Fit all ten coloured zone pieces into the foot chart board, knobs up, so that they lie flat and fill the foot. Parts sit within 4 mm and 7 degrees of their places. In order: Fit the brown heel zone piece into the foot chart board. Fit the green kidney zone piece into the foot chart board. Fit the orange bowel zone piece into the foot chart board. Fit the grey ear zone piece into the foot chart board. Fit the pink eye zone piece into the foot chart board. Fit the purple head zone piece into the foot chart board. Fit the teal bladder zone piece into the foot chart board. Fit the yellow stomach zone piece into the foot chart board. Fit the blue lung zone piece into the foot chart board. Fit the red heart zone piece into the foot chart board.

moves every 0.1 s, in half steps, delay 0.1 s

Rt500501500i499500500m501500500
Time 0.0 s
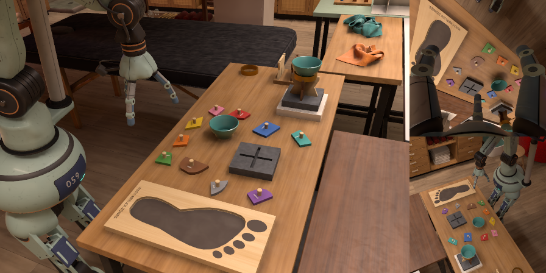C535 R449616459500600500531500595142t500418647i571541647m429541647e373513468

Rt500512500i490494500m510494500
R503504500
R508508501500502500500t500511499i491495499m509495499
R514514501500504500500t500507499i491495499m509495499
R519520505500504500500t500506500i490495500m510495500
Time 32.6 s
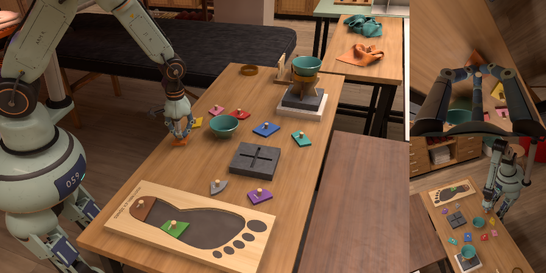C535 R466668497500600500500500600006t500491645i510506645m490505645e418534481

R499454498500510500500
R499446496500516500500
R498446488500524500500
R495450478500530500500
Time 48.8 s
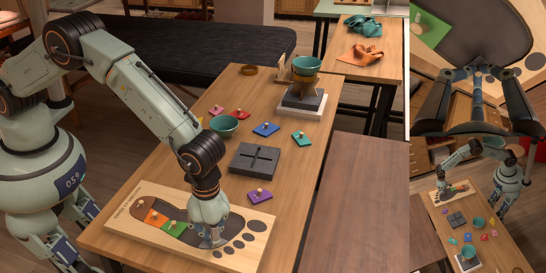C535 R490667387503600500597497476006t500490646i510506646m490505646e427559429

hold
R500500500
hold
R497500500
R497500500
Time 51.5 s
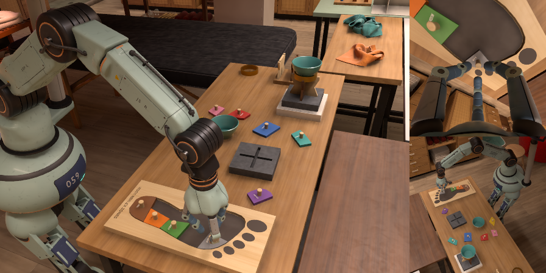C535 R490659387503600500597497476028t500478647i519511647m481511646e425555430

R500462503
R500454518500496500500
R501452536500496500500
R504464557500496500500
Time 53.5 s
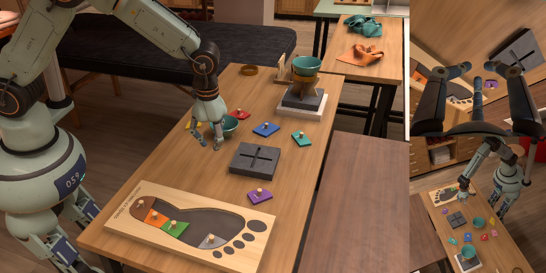C535 R493647459501600499600499493028t500478647i519511647m481511646e420536464

R505500577502494499500
R504500580502494499500
R503500578501496502500
R503502578501496502500
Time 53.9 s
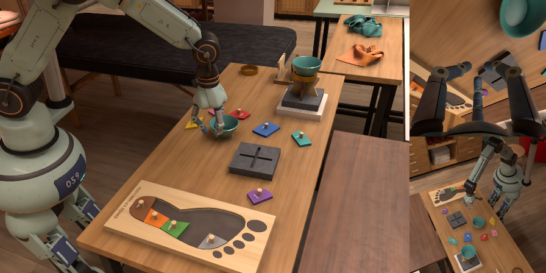C535 R494647476501600499600499496028t500478647i519511647m481511646e421536471

R503502578500494500500
R502502577
R503500578501496502500
R503500578503494500500
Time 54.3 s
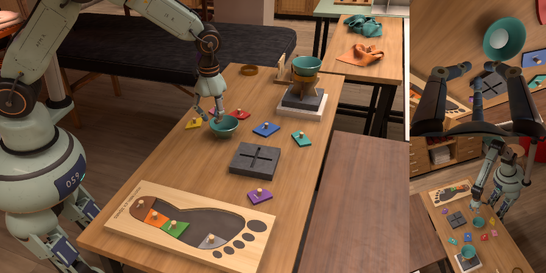C535 R494648493501600499600499500028t500478647i519511647m481511646e422538479

R502500580
R503502578500496500500
R506502579500494500500
R506502579501494502500
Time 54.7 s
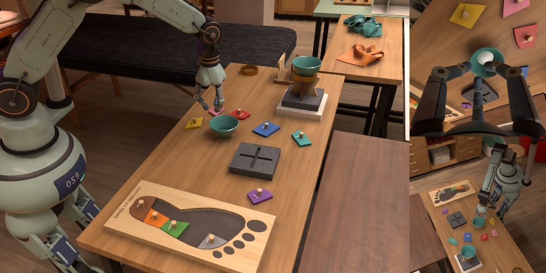C535 R495648510501600499600499504028t500478647i519511647m481511646e424540487

R504502580501496502500
R503504578502496499500
R505504577502496499500
R505510574501494502500
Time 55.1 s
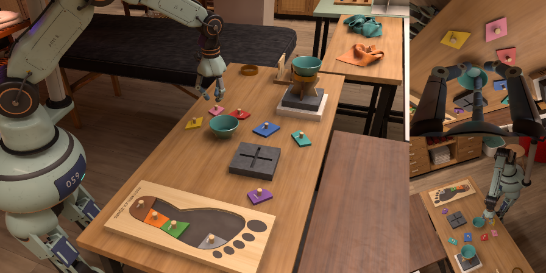C535 R496648527501600500600499507028t500478647i519511647m481511646e426545495

R505520571
R505536561500496500500
R503548547
R500548528502498499500
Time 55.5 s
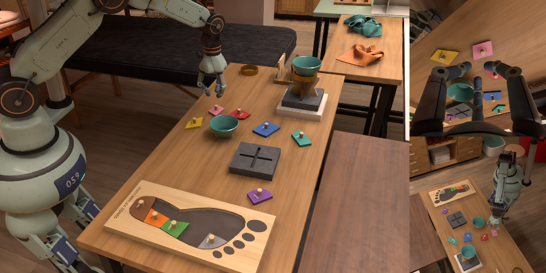C535 R497655541500600499600500510028t500478647i519511647m481511646e430553503

R499542514
R500528503
R500518500
R500518500
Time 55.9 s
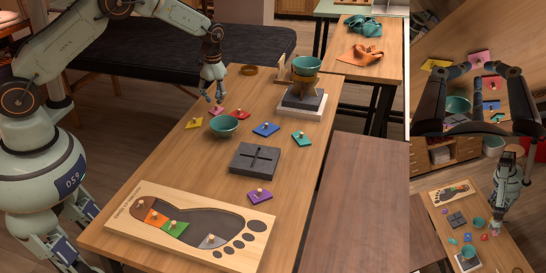C535 R497662542500600500599500510028t500478647i519511647m481511646e431557505

R499522498
R499522498
R500522500
R500518500
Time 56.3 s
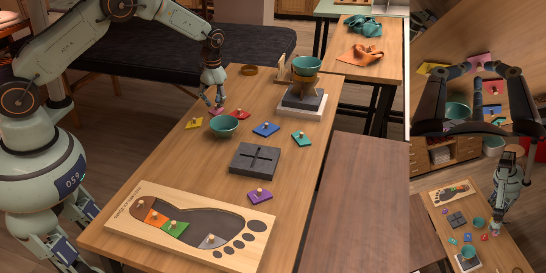C535 R496667542500600500599500510028t500478647i519511647m481511646e432559505

R500516500
R500512500
R500508500
hold
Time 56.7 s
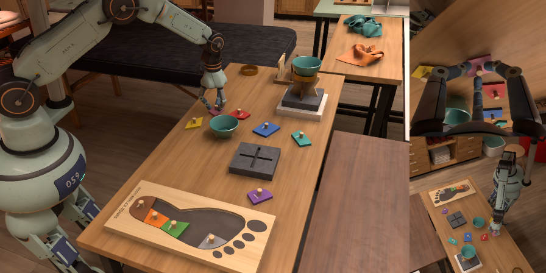C535 R497670542500600500599500510028t500478647i519511647m481511646e433560506

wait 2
Rt500506500i495497500m504497500
hold
Rt500506500i495497500m504497500
Rt500506500i495497500m504497500
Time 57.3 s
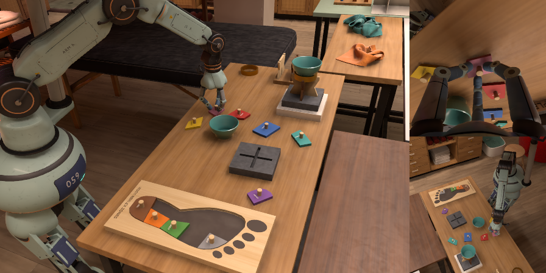C535 R496670542500600500599500510019t500483647i515509647m484509647e433560506

Rt500506500i495497500m504498500
Rt500506500i495497500m505498500
Rt500506500i494497500m505498500
Rt500504498i494497497m505498498
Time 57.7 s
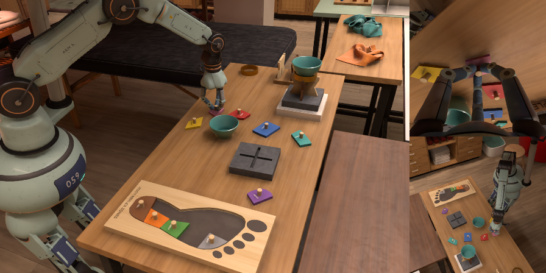C535 R496670542500600500599500510010t500489647i512506648m487507647e433560506

Rt500509494i487493491m512493492
Rt500514490i480489485m519489486
Rt500515491i479488485m520488486
hold
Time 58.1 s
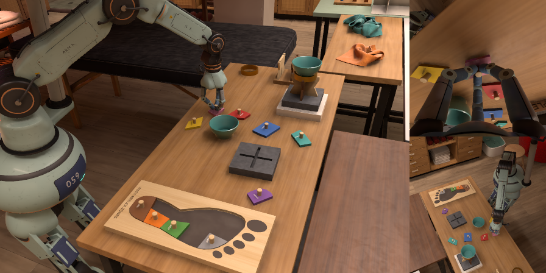C535 R496670542500600500599500510006t500491646i510505646m488506646e433560506

Ri480489487m519490488
Ri480490487
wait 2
R500496500
R500488500
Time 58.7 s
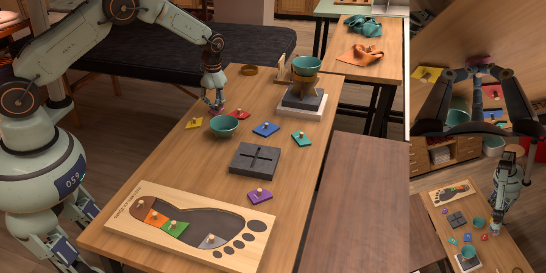C535 R497669542500600500599500510006t500492645i510505646m488506646e433560506

R500476500
R500464497
R500450497
R502438496500498500500
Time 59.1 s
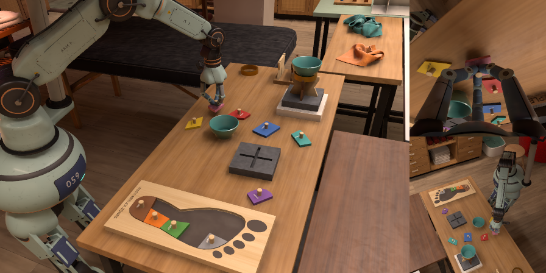C535 R497662542500600500599500510006t500492645i510505646m488506646e431556504

R501430492500490500500
R499432483498482501500
R500446466498480501500
R502460449500478500500
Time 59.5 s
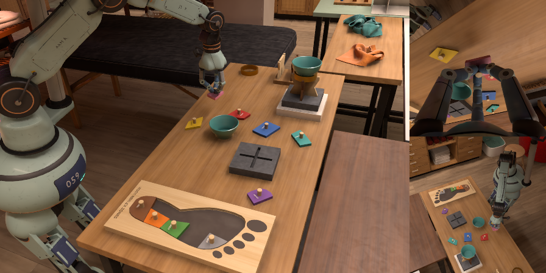C535 R497648538500600500598500521006t500492645i510505646m488506646e427549500

R500478438501478502500
R499488430501478502500
R500496432498478501500
R500498432498478501500
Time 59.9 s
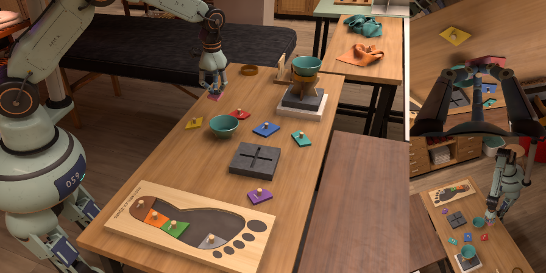C535 R497645524500600500593500538006t500492645i510505646m488506646e425543493

R499500430500478500500
R500498429500478500500
R502500431498478501500
R503502429498478501500
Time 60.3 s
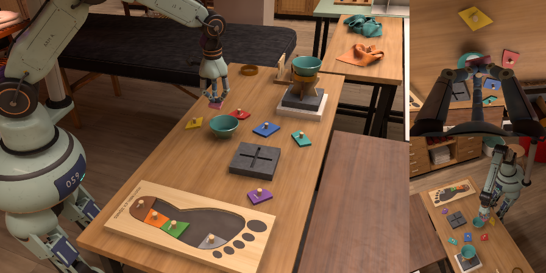C535 R497644508500600501585500553006t500492645i510505646m488506646e424540485

R500502429500478500500t500513493i479491487m520491488
R499502428500478500500
R499502428500478500500
R500500429500478500500
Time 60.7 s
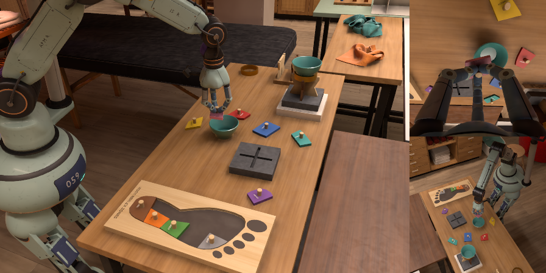C535 R497645493499600501575500566006t500492645i509506646m488506646e424539478

R500500429500478500500
R500500429498478501500
R500500429497478500500
R499500430499478498500
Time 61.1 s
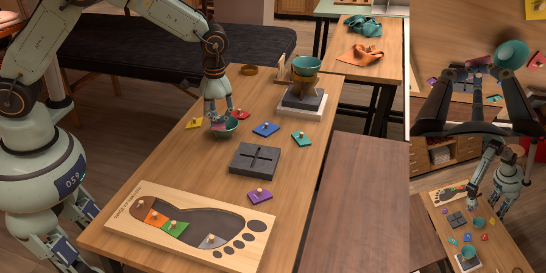C535 R497645477499600501563500578006t500492645i509506646m488506646e423538472

R499500430500478500500
R499500430500478500500
R500500429500478500500
R500500429500478500500
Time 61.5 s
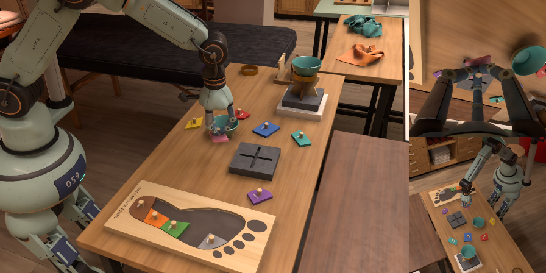C535 R497645462499600501549499587006t500492645i509506646m488506646e423538465

R500502429498478501500
R501502426498478501500
R502500428500478500500
R502498428499478498500
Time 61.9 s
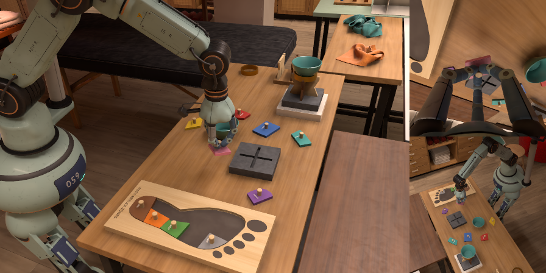C535 R497645446499600501533499594006t500492645i509506646m488506646e424540459

R500498429499478498500
R499500430500480500500
R499502430500480500500
R502502431500478500500t500512493i479490486m521490487
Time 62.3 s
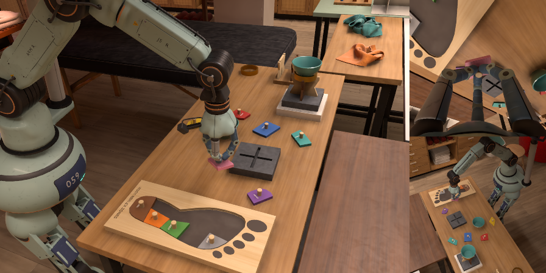C535 R497645431499600501518499598006t500492645i509506646m488506646e424542452

R500500429500478500500
R498500429498478501500
R498500429497478500500
R497500432500478500500
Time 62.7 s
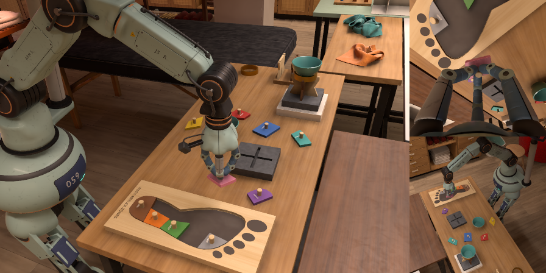C535 R497645415498600501501499600006t500492645i509506646m489506646e425546445

R499506430500478500500
R502514431500478500500
R501528436500478500500
R501540445499480498500
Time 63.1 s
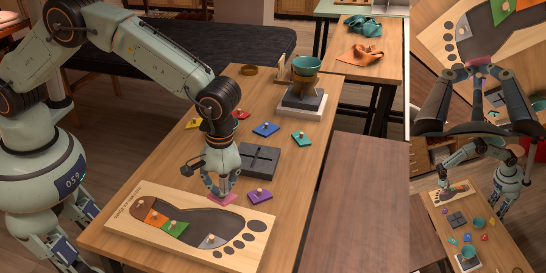C535 R497648400498600501484498599006t500492645i509506646m489506646e427553437

R502552462499488498500
R501558476
R501552489
R499540496
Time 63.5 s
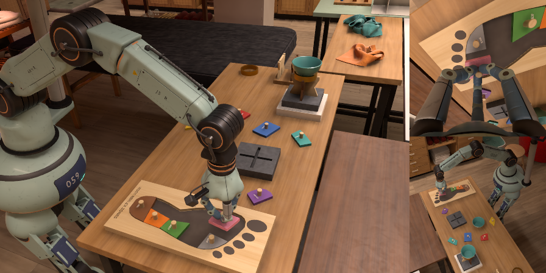C535 R498660394498600501479499598006t500492645i509506646m489506646e430560433

R497528500
R500516500
R500506500
hold
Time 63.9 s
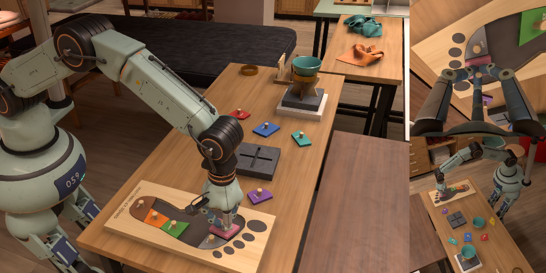C535 R497664394498600501479499598006t500492645i509506646m489506646e431562432

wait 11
Rt500511494i478491486m521491487
R501502502500498500500
R503504500501498502500
R503506500
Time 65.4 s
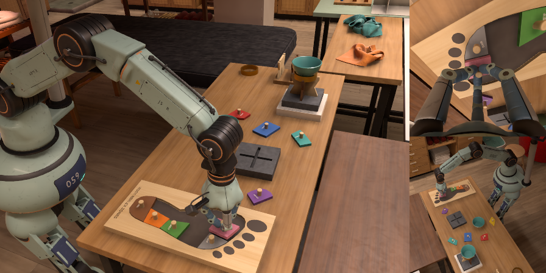C535 R497664394498600501478499598006t500492645i509506646m489507646e431562432

R501508502
R501508502
R502508499
R502506499
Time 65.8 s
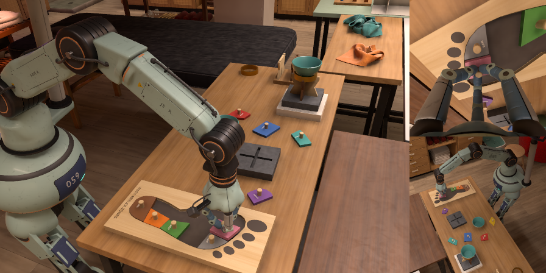C535 R498666394498600501478498598006t500492645i509506646m489507646e432564432

R500504497
R499504498
hold
R500502500
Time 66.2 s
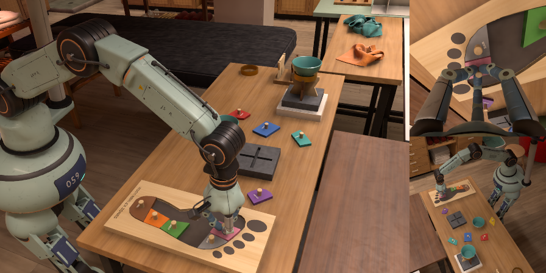C535 R498667394498600501478498598006t500492645i509506646m489507646e432564432

hold
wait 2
R502500499
hold
R502500499500502500500
